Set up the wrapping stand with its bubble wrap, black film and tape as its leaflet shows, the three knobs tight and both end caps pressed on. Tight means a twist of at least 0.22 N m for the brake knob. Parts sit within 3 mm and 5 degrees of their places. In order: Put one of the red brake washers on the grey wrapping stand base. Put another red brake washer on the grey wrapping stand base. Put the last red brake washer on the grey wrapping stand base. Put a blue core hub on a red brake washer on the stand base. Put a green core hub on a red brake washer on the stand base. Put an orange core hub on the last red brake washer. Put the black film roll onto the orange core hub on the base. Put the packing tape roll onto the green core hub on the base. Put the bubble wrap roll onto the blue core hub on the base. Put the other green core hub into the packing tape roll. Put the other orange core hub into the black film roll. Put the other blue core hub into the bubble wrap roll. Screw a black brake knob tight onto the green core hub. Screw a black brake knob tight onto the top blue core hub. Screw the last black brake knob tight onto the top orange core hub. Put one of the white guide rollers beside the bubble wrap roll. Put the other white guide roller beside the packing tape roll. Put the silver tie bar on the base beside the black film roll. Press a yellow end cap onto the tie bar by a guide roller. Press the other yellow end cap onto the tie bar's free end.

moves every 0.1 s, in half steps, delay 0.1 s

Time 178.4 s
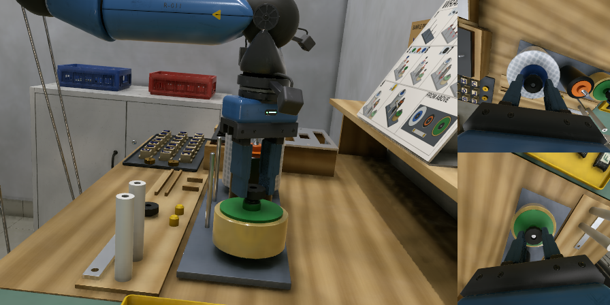C514 R512551394500600500406500466033e434484411 L516533463501600501522500402044e446479503

R500498500500602500500 L500498500500398500500
R500500500500604500500 L500498500500398500500
R500500500500602500500 L498500499500398500500
R500500500500602500500 L498500499500398500500
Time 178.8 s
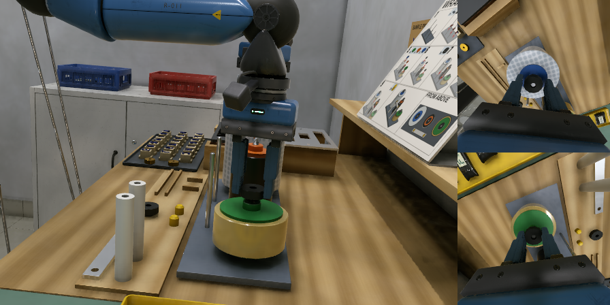C514 R512551394500600500409500542033e434484411 L516533463500600501584500446044e447479502

R500500500500602500500 L500498500500398500500
R500500500500604500500 L500498500500398500500
R500500500500602500500 L500500500500398500500
R500500500500602500500 L500500500500398500500
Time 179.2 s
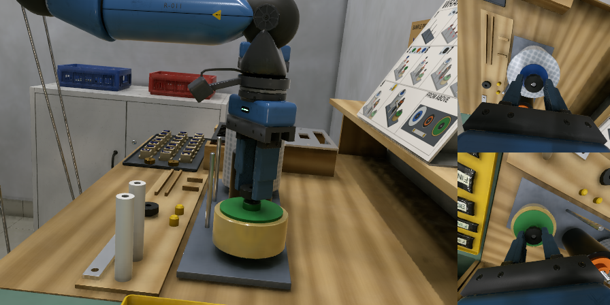C514 R512551394500600500466500594033e434484411 L516533463500600501598500522044e447478502

R500498500500602500500 L500500500500398500500
R500498500500602500500 L500500500500396500500
R500498500500604500500 L500498500500396500500
R500498500500604500500 L500498500498398499500
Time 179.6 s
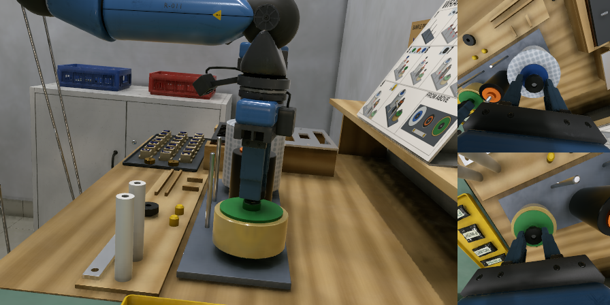C514 R512551394500600499543501590033e434484411 L516533463499600500552500585044e447478502

R500498500500602500500 L499500502498398499500
R500498500500602500500 L497500501500398500500
R500498500500604500500 L498500499500398500500
R499498502500604500500 L501500498500398500500
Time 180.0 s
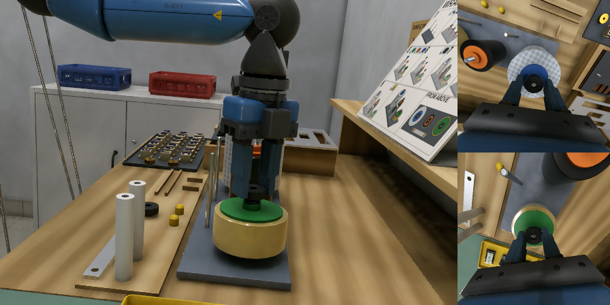C514 R512551394499600500595501533033e434484411 L516533463500600500477500597044e447479503

R499498502500602500500 L500500500500396500500
R500498500500602500500 L500498500500396500500
R500498500500604500500 L499498502500398500500
R500498500500602500500 L500500500498398499500
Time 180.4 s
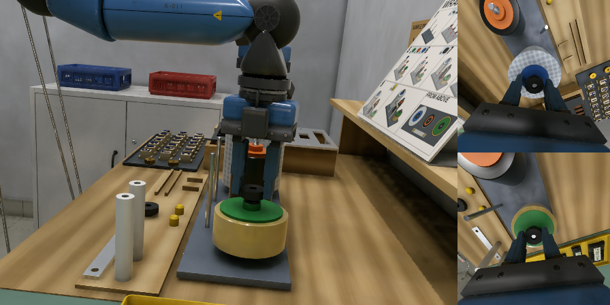C514 R512551394499600500589501455033e434484411 L516533463500600500414500551044e447479503

R500498500500602500500 L500500500498398499500
R500498500500600500500 L500500500500402500500
R502498501500584500500 L500500500500416500500
R502498501500564500500 L500500500500436500500
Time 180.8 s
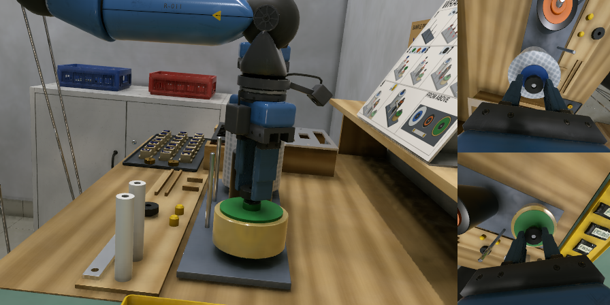C514 R512551394500600501533501406033e434484411 L516533463501600500403500478044e447479503

R502498501500536500500 L500500500500464500500
R502500501500512500500 L500498500500488500500
hold
hold
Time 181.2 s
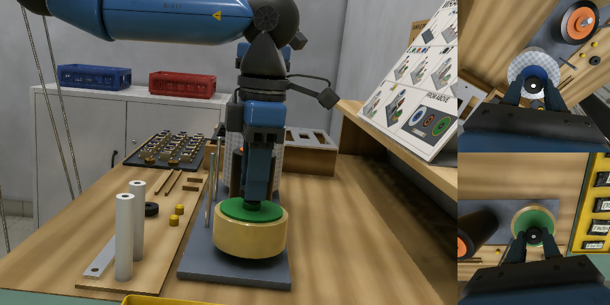C514 R512551394500600501511501401033e434484411 L516532463501600500410500456044e447479503

hold
R502500501500500500514 L500502500500500500460
R502500501500500500511 L500500500500500500460
L500500500500500500460
L500500500500500500461
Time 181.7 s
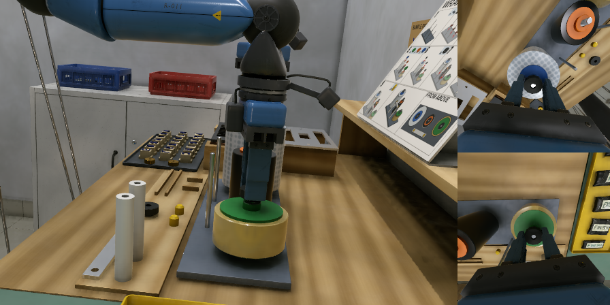C514 R512551394500600500510500401044e434484411 L516533463501600500410501456034e447479503

R500500500
hold
hold
hold
hold
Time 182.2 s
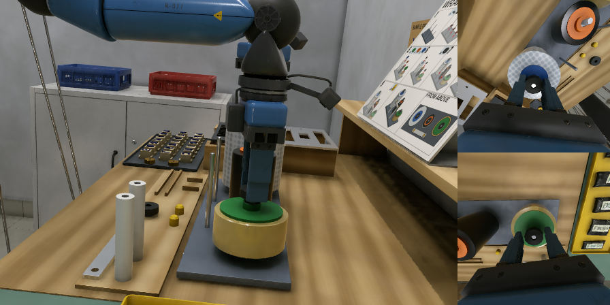C514 R512551394500600501511501401044e434484411 L516533463501600500410501456034e446479503

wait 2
R500498500500472500500 L500500500500526500500
R499498502500444500500 L499500502500556500500
R499498502500422500500 L500500500500580500500
R500500500500406500500 L500498500500594500500
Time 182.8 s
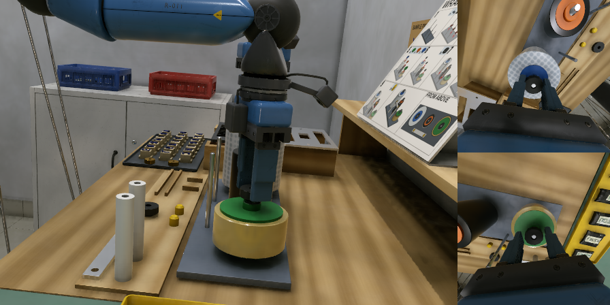C514 R512551394499600500547501412044e434484411 L516533463501600500400501493034e446479503

R500500500500400500500 L500498500500600500500
R500500500500398500500 L500498500500602500500
R498500499500396500500 L502498501500604500500
R498500499500396500500 L502498501500604500500
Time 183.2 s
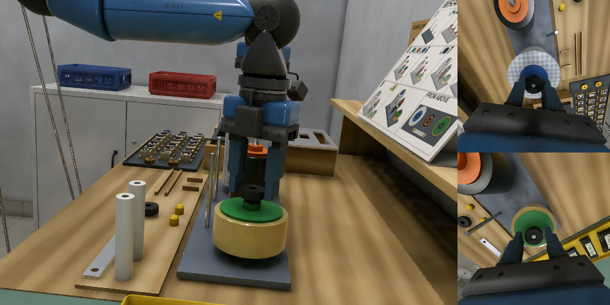C514 R512551394499600500596500471044e434484411 L516533463500600499424501565034e446479503

R500500500500398500500 L502498501500602500500
R502500501500398500500 L502498501500602500500
R502500501500398500500 L503498499500602500500
R501500498500398500500 L503498499500602500500
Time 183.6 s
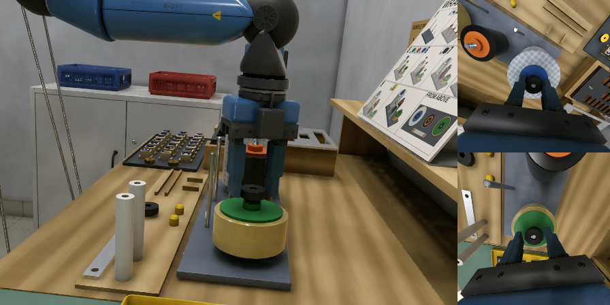C514 R512551395500600499583500556044e434484411 L516533464499600499503501600034e447479503

R500500500500398500500 L503498499501602498500
R500500500499398502500 L503498499501604498500
R500500500499398502500 L503498497500604500500
R500500500500398500500 L502498496500602500500
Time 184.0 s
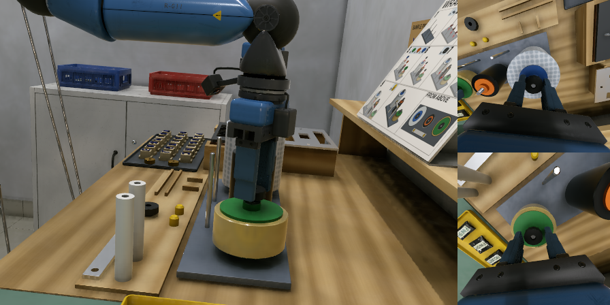C514 R512551395500600499528501596044e434484411 L516533464499600500566501575034e447478503

R501500498500396500500 L502498496498602499500
R501498498500396500500 L502498496498604499500
R501498498500398500500 L502498496498604499500
R500500500500398500500 L500498496498602499500
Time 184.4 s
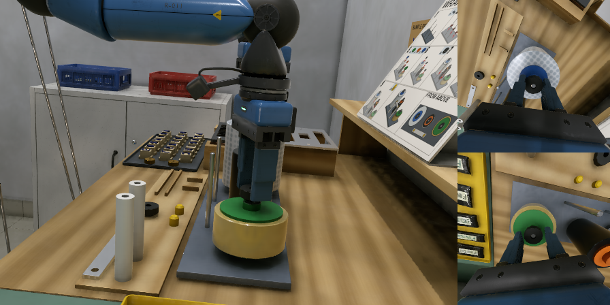C514 R512551394501600499451501587044e434484411 L516533464499600501600501505034e447478502

R500500500500398500500 L500498496498602499500
R498500499500398500500 L500498496500604500500
R498500499500398500500 L499498497500604500500
R499500497500398500500 L499498497500602500500
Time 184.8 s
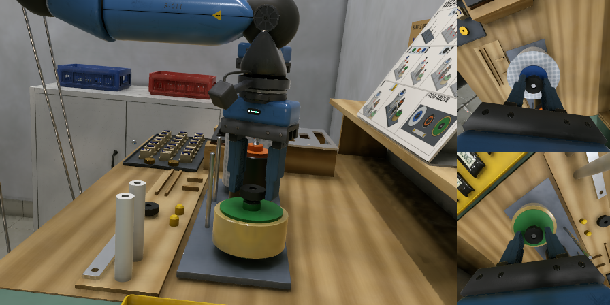C514 R512551394501600500404501526044e434484411 L516533464500600501574501432034e447479502

R499500497500396500500 L499498497500602500500
R498500499500400500500 L499498497500600500500
R500498500500416500500 L497498497499586502500
R500498500500436500500 L496498498499566502500
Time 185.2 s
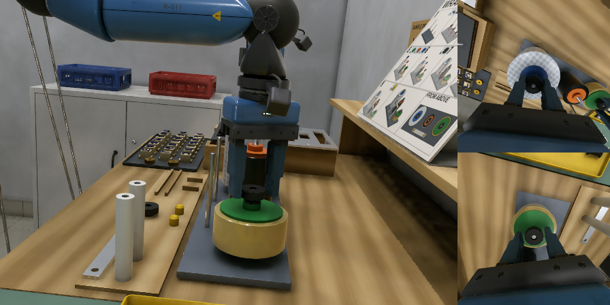C514 R512551394500600500414500449044e434484411 L517533464501600501503501400034e447479502

R498498499500464500500 L496498498500536500500
R498500499
L496500498500502500500
hold
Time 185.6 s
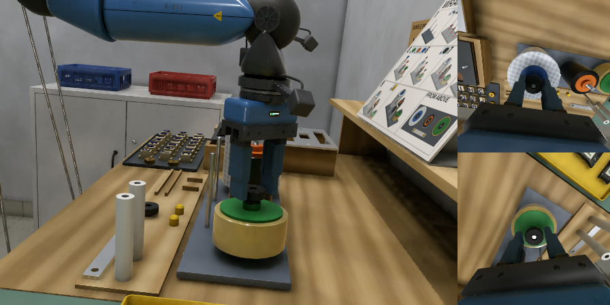C514 R512551394500600500419500441044e434484411 L517533464501600501493501400034e447479503

hold
R498498499500500500460 L496500498500498500514
R498498499500500500460 L496500498500498500510
R498500499500500500460
R500500500500500500460
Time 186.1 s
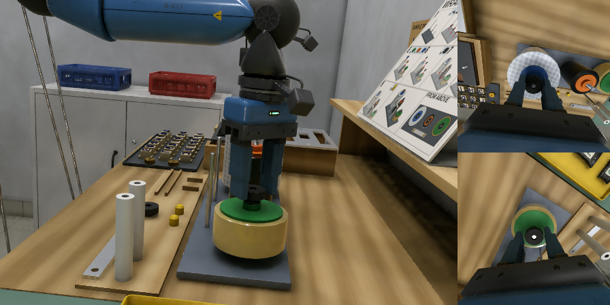C514 R512551394500600500419500441034e434484411 L516533463501600501493501400036e446479503

R500500500501500498490
R500500500501500498490
R500500500500500500490
hold
hold
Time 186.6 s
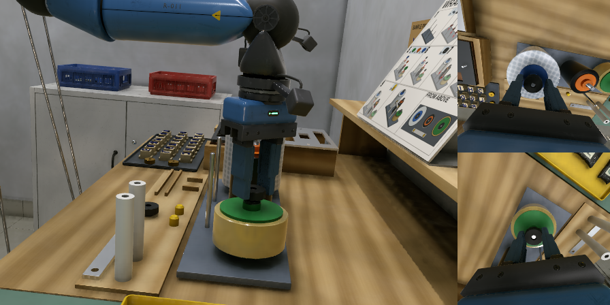C514 R512551394500600500419501441033e434484411 L516533463501600501493501400044e446479503

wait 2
R499500502500526500500 L502498501500474500500
R499500502500556500500 L502498501500444500500
R499500502500578500500 L500498500500422500500
R499500502500594500500 L499500502500406500500
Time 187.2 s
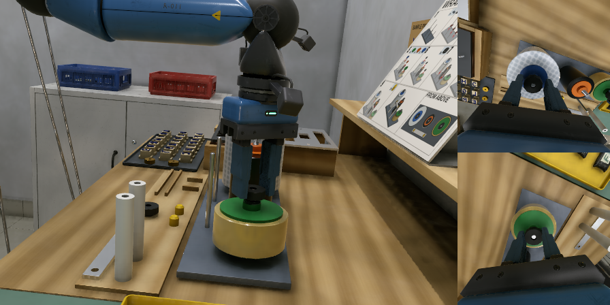C514 R512551394501600500406501466033e434484411 L516533463501600501522501402044e447479502

R499500502500600500500 L499500502500398500500
R499500502500602500500 L500500500500398500500
R499500502500604500500 L498500499500398500500
R499500502500602500500 L498500499500398500500
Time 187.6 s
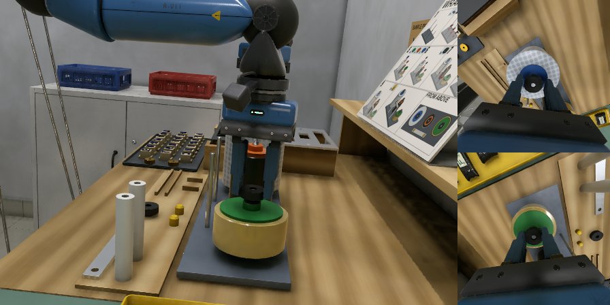C514 R511551394500600500409501542033e434484411 L516533463500600501584501446044e447478502

R501498503500602500500 L499498502500398500500
R501498503500602500500 L499498502500398500500
R501500503501604498500 L499500502498396499500
R499500502501604498500 L499500502498398499500
